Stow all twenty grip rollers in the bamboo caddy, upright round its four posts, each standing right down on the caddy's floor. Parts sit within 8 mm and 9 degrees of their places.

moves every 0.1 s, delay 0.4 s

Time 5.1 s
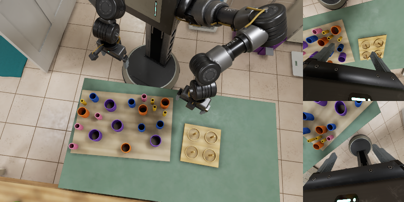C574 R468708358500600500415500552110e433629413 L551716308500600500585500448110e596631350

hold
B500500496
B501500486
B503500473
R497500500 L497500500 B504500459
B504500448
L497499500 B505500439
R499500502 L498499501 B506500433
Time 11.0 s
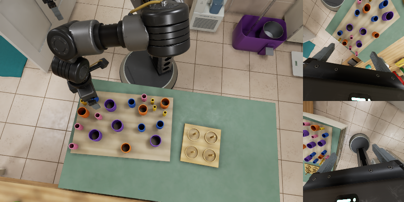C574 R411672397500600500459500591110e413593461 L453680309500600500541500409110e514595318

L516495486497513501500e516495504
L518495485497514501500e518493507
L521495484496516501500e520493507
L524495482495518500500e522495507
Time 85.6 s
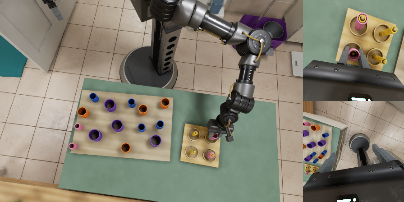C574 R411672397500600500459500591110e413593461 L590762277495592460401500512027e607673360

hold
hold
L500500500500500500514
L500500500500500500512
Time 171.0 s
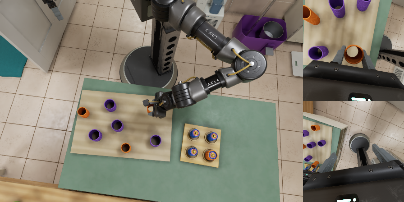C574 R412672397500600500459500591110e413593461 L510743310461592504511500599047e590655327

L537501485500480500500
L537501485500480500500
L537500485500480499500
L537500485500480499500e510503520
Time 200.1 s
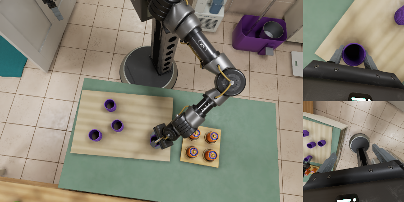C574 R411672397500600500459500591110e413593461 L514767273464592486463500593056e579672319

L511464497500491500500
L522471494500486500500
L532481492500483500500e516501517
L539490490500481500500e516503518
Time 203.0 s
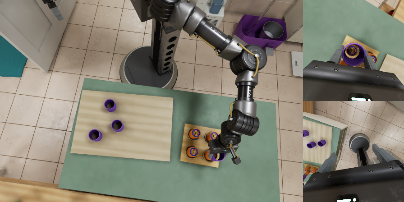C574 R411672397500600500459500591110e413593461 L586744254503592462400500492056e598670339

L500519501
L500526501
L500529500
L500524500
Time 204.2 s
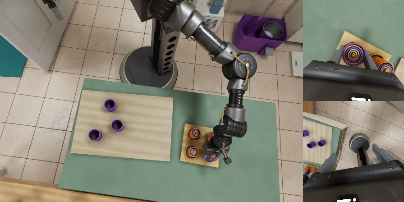C574 R411672397500600500459500591110e413593461 L586765254503592461400500492056e594680338

hold
hold
hold
hold
hold
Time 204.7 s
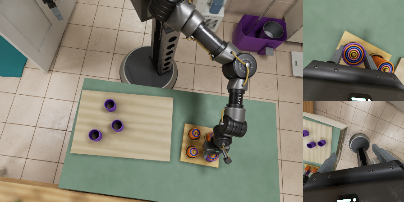C574 R411672397500600500459500591110e413593461 L586765254503592461400500492057e594680338

hold
hold
L500490500
L500479500
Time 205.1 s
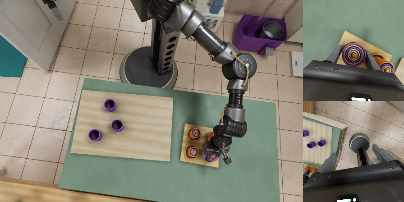C574 R411672397500600500459500591110e413593461 L586765254503592462400500492067e594680338

L499469501e506487504
L497465502500500500506
L486467504500504500500
L473474507500510500500
L463485510500515500500
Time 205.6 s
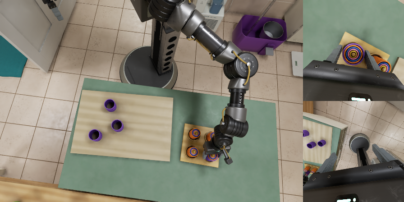C574 R411672397500600500459500591110e413593461 L586761254503592462400500492067e595678338

L459494512500518500500e501500501
L457499512500519500500e499503499
L456501513500520501500e498504498
L456501513500520501500e497501496
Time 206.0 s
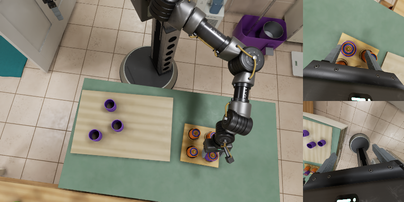C574 R411672397500600500459500591110e413593461 L580748256501592461400500498073e597672340

L456501513500520500500e496500494
L455501514500520500500e494500491
L455500514501520501500e493501490
L456500514501520501500e492499488
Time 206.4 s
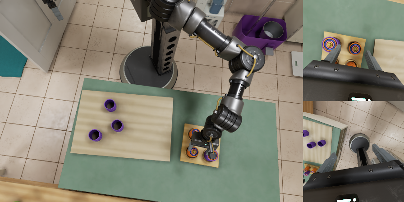C574 R411672397500600500459500591110e413593461 L563747261491592462403500525073e598672340

L457500513500520500500e490499486
L458501514500519500500e489498485
L457501514500520501500e487499484
L457501514500520501500e486498483
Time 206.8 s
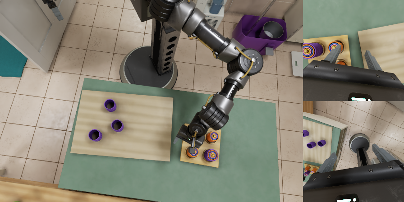C574 R411672397500600500459500591110e413593461 L545748266481592466414500551073e595673337

L456500514500520500500e483497480
L457500514500519500500e481497479
L456500514500520500500e479496478
L457500514501520500500
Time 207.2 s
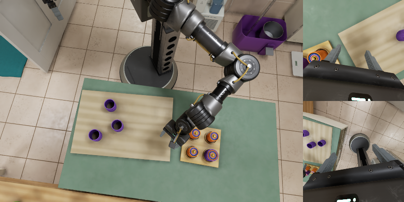C574 R411672397500600500459500591110e413593461 L527748272472592473431500573073e591672331

L458500514501519500500
L458500515500519501500
L458501515500520501500
L458501515500520500500
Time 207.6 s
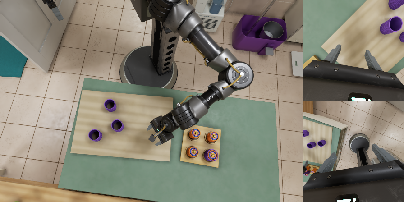C574 R411672397500600500459500591110e413593461 L509748278466592482455501589073e583670322

L458502514500520500500
L458506514500520500500
L461509514500519500500
L464511513500520501500
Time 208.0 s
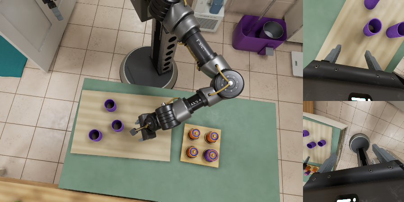C574 R411672397500600500459500591110e413593461 L492749284462592493481500598073e572666312

L469511512500519501500e461495487
Re501500500 L477509509500516500500e470499491
L484506507500513500500
L492503504500508500500
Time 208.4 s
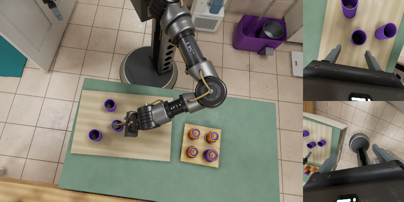C574 R411672397500600500459500591110e413593461 L475751290462592503509500600073e555660303

hold
hold
hold
hold
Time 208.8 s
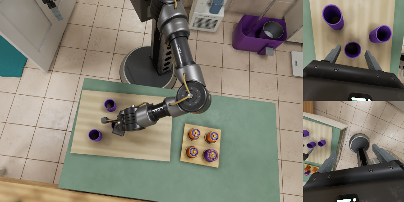C574 R411672397500600500459500591110e414593461 L465755294464592513532500595073e542659299

L500514499
L501527499
L501530499
L500523500
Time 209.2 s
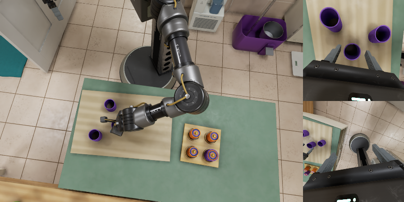C574 R411672397500600500459500591110e414593461 L464755294464592514535500594073e541659298

L500513500
hold
hold
L500499501500500500473
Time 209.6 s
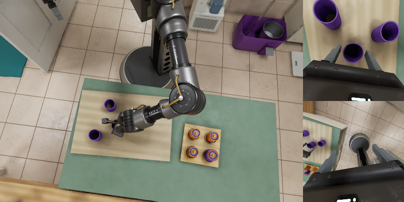C574 R411672397500600500459500591110e414593461 L464764294464592514535500594073e537661298

hold
hold
hold
hold
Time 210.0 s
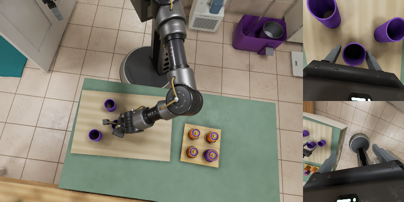C574 R411672397500600500459500591110e414593461 L464767293464592513535500594073e535662297

hold
hold
hold
L500489500
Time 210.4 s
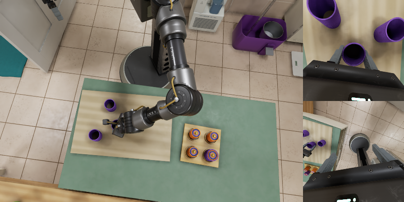C574 R411672397500600500459500591110e414593461 L464767293464592514535500594056e535662297

L500477500
L500466500
L502461501500499500500
L510460500500495500500
L520463498500491500500
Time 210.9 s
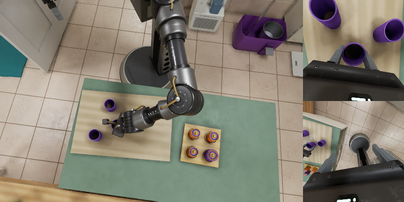C574 R411672397500600500459500591110e414593461 L464764293464592514535500594056e536661297

L532474496501486500500
L542485494501483500500
L547495494501481500500
L548499494500481500500
